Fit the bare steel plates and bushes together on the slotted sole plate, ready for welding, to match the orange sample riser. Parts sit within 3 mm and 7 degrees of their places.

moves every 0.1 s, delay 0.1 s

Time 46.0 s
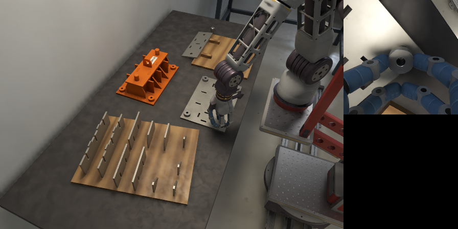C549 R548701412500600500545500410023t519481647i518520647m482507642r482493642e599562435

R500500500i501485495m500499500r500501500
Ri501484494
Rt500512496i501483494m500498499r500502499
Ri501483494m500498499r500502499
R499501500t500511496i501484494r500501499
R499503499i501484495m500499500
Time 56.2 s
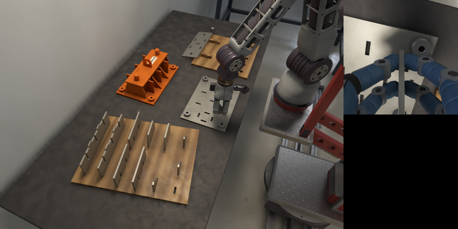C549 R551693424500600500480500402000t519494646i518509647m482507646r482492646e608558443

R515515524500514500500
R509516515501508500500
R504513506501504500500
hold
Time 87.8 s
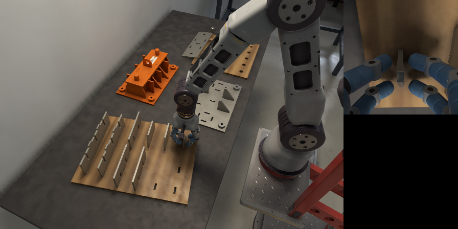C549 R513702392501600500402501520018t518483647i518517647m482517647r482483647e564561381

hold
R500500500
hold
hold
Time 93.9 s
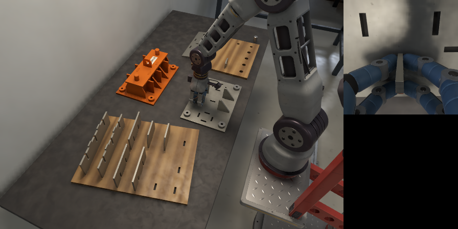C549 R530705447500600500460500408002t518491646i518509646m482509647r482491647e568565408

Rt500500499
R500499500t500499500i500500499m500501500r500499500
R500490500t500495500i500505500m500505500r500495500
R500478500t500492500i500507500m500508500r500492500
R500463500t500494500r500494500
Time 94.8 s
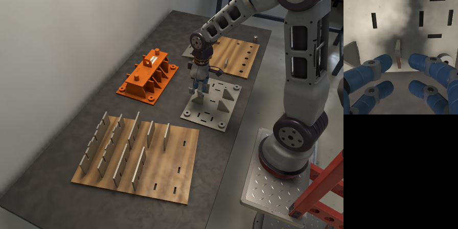C549 R529686446500600500458500409018t518483646i518517646m482517646r482483646e577559399

R461476478500515500500
R452486472499518500500
R449492470499519500500
R449497469499519500500
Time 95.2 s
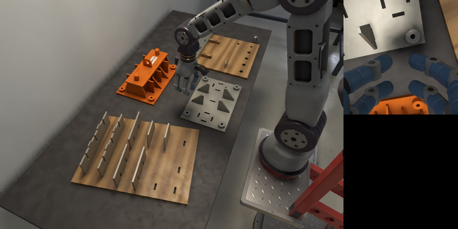C549 R513678437500600500440500420018t518483646i518517646m482517646r482483646e576558393

R449498470500520500500
R449500470500520501500
R447501470500520501500
R448500469499519501500
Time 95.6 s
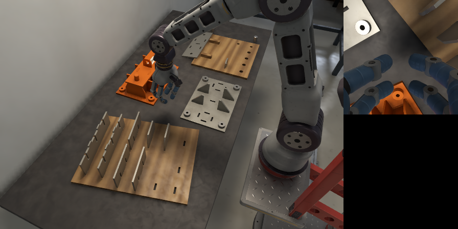C549 R492677425500600500420501439018t518483646i518517646m482517646r482483646e565562392

R448499468499519501500
R449499467500519501500
R449500468500520500500
R450501471500520500500
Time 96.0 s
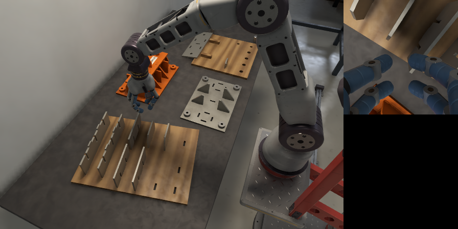C549 R472677412500600501407500463018t518483646i518517646m482517646r482483646e552567389

R451501473499520501500
R451500473500519501500
R449500472500519501500
R448502471500519501500
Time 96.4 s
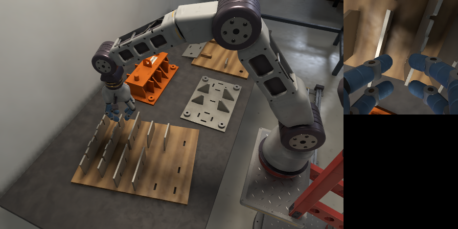C549 R452677401500600500401500489018t518483646i518517646m482517646r482483646e539575386

R449505471500519501500
R456509474500517500500
R465512478500513500500
R479515487499508501500
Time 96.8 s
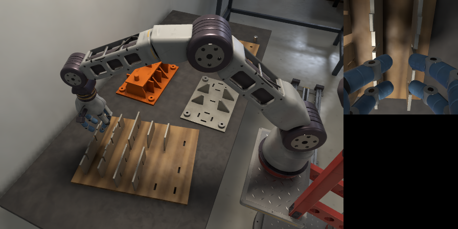C549 R433679390501600501401501514018t518483646i518517646m482517646r482483646e524588381

R490515494
R497510499500501501500
R499504500
hold
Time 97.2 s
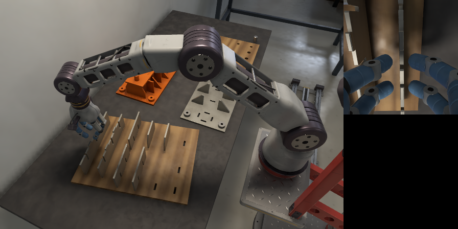C549 R428684387500600500402500519018t518483646i518517646m482517646r482483646e519595380

hold
R500510501
R500519502500501500500
R500524502
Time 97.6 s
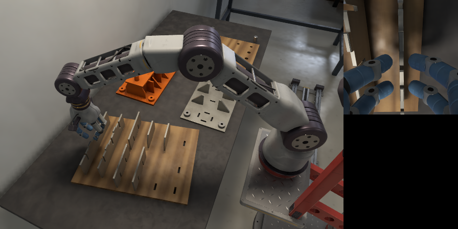C549 R428686388500600500402500519018t518483646i518517646m482517646r482483646e519595380

R500521501
R500517501
R500512501
R500506500
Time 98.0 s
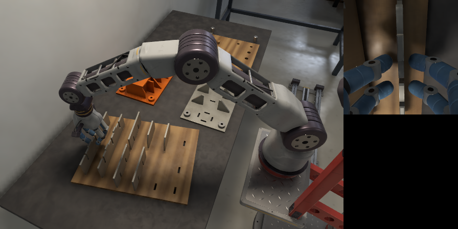C549 R429694388500600500402500520018t518483646i518517646m482517646r482483646e517598380

R500503500
hold
hold
R500501500t500502500i500498500m500497500r500503500
Rt500503500i500496500m500496500r500505500
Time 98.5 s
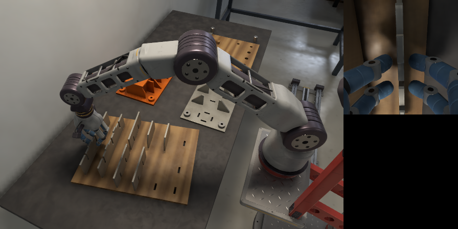C549 R428695388500600500402500520018t518483646i518517646m482517646r482483646e516598381

Rt500503500m500496500
Rt500503500i500496500m500496500r500505500
Rt500503500i500496500m500496500r500505500
Rt500503500i500496500m500496500r500505500
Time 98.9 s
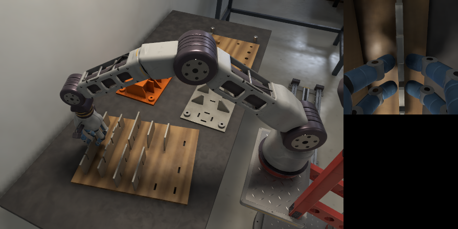C549 R428695388500600500402500520010t518487646i518513646m482512646r482488647e516598381

Rt500503500i500496500m500496500r500505500
Rt500503501i500496500m500498500r500501500
Rt500503501i500501500m500501500
Rt500500499i500498499m500497499r500503499
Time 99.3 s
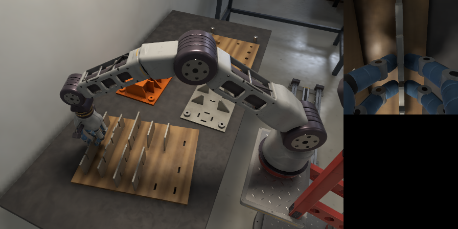C549 R428695388500600500402500520004t518490647i518510647m482510647r482491647e516598381

Rt500508495i500486493m500485493r500516492
Rt500516491i500473486m500473486r500527485
R500499500t500521488i500468480m500467480r500534479
R500496500i500469481r500533479
R500489500m500469481
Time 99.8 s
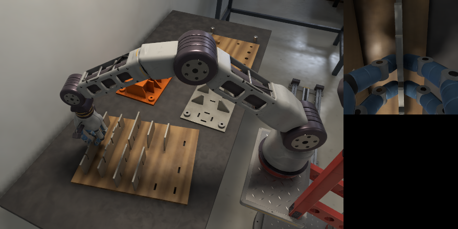C549 R428695388500600500402500520000t518492645i518508646m482508646r482492646e516598381

R500479500
R502465500
R505454502
R514450508
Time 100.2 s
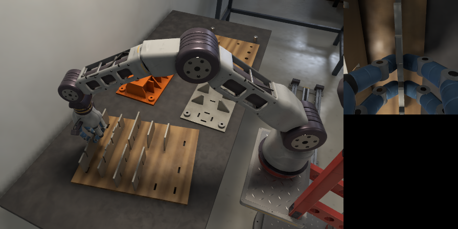C549 R429689388500600500402500520000t518492645i518508646m482508646r482493646e518596380

R523454516500501500500
R535464522500502500500
R543473525500503500500
R549484527
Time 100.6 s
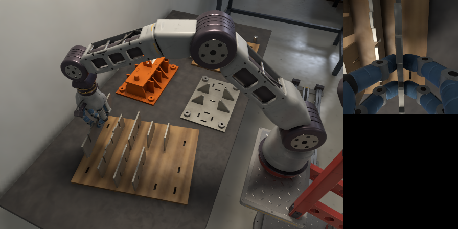C549 R437672394499600500402499521000t518492645i518508645m482508646r482493646e528584382

R550492528500503499500
R551497528500503499500
R551498528500503500500
R550497528500502500500
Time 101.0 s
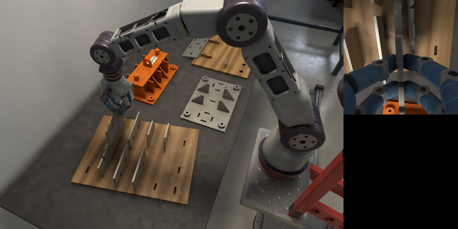C549 R457669405500600500403500525000t518492645i518508645m482508646r482493646e543572386

R548498528500503499500
R547498528500503499500
R548497528500503500500
R550496529500502500500
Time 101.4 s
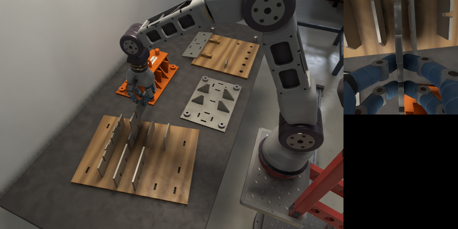C549 R476669416500600500404500529000t518492645i518508645m482508646r482493646e557565389

R551497529500503499500
R551499528500503499500
R550499527500503500500
R550499528500502500500
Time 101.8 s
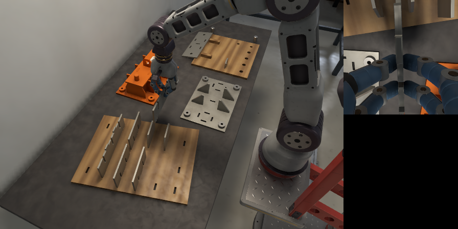C549 R497669427500600500405500532000t518492645i518508645m482508646r482493646e570560390

R551499529501502499500
R551498529501503499500
R551498530500503499500
R549499530500503500500
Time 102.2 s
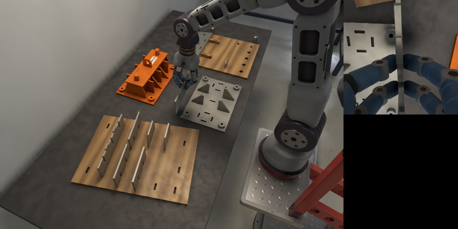C549 R517670438500600500407500536000t518492645i518508645m482508646r482493646e581557390

R548503529500503499500
R543506524
R535510521500502499500
R522517513
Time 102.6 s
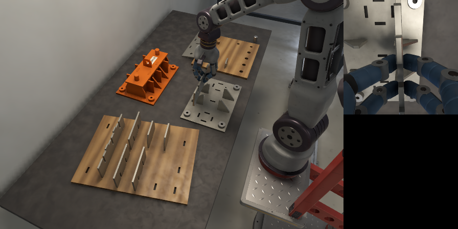C549 R536672450500600499408500539000t518492645i518508645m482508646r482493646e587556391

R510526507
R501535501
R498537500501500500500
R498532500
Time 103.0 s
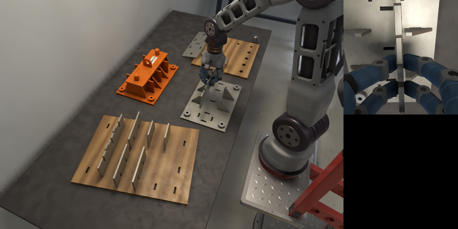C549 R542682453500600499408500540000t518492645i518508645m482508646r482493646e585557397

R500521500
R500509500
hold
hold
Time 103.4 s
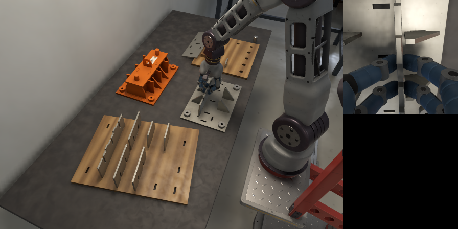C549 R542693453500600500408500540000t518492645i518508645m482508646r482493646e580560403

hold
R499499500500501500500
R498501501
R498503501499501499500
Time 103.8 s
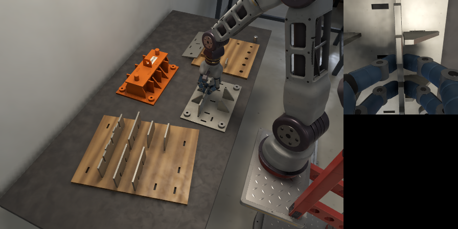C549 R541693453500600500409500541000t518492645i518508645m482508646r482493646e580560403

R500504501
R501505500
R501506500
Rt500521488i500471482m500469480r500532480
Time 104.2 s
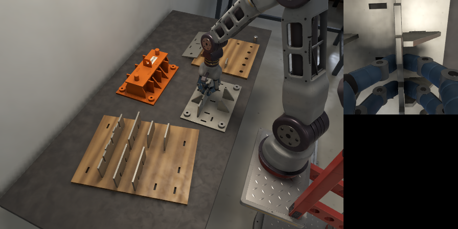C549 R541696453501600499409501541000t518492645i518508645m482508646r482493646e578561405

R500500501
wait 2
R500502500t500511495i500484493m500483492r500517492
Rt499500500i500499500m500499500r500501500
R501501500t500499500i500501500m500501500r500499500
R501501500
Rt500500499i500500499m500500499r500500499
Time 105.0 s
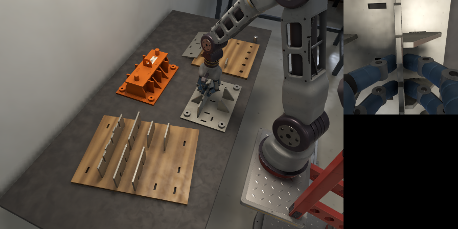C549 R541696453501600500409501541003t518490646i518509646m482510646r482491647e578561406

R500499500t500499500i500501500m500500499
R500489500t500495500i500505500m500505500r500495500
R499478500t500493500i500507500m500507500r500492500
R499466499t500495500
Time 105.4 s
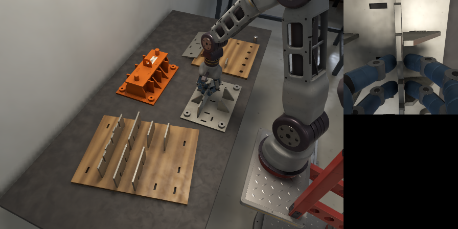C549 R541693454501600499409501541010t518487646i518513646m482513646r482488646e578561405

R496461497t500498501i500503501m500503501
R487461491500499500500r500499500
R476469483500498500500t500500501
R464478475500498500500
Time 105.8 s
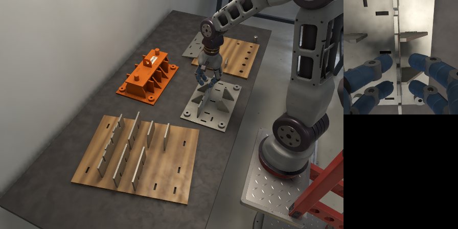C549 R538679451501600500409501541018t518484646i518517647m482517647r482483646e584557396

R458486469500497500500
R453494468500497500500
R453499467500497501500
R453502468499497501500
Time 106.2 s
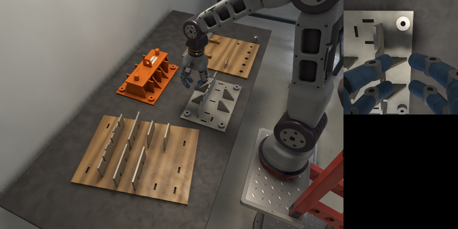C549 R521674439501600500407501537018t518483647i518517647m482517647r482483646e582557391

R454502467499496501500
R453502467
R454502466500497500500
R454502466500497500500
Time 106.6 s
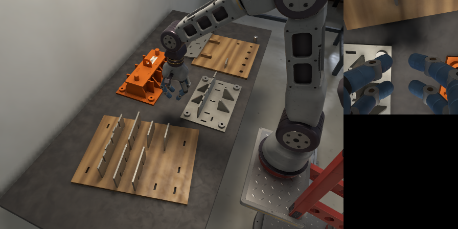C549 R502674426501600500406501533018t518483647i518517647m482517647r482483646e573559390

R453502467500496501500
R452502468499496501500
R453503467499497501500
R453503467499497501500
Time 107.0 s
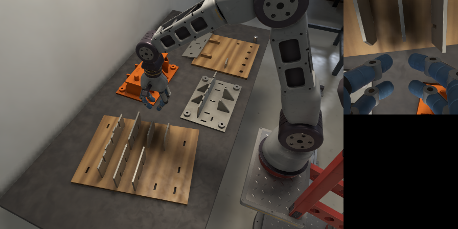C549 R483675413501600500404501528018t518483647i518517647m482517647r482483646e561563388

R453502467500497501500
R454501468500497500500
R455501467500497500500
R455503467500497501500
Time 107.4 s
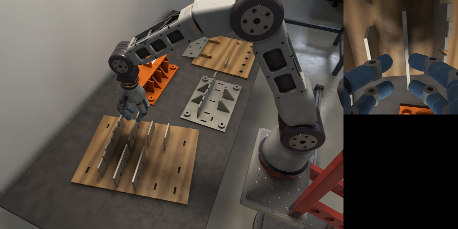C549 R465676400501600500403501525018t518483647i518517647m482517647r482483646e548569384

R455506467500496501500
R460509472
R468512478499498501500
R481515487499499501500
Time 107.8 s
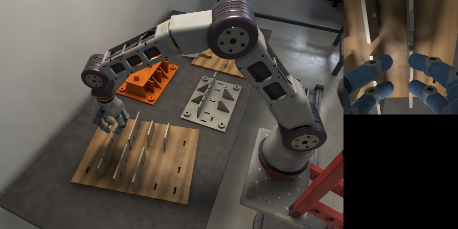C549 R448678388500600501402500521018t518483647i518517647m482517647r482483646e535578380

R492517494
R498512498
hold
hold
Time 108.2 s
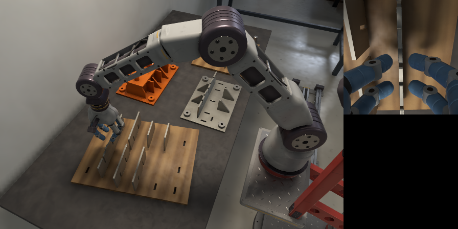C549 R444684385500600500402500520018t518483647i518517647m482517647r482483646e530582379

hold
R501509500
R501518500
R501524500
R500521500
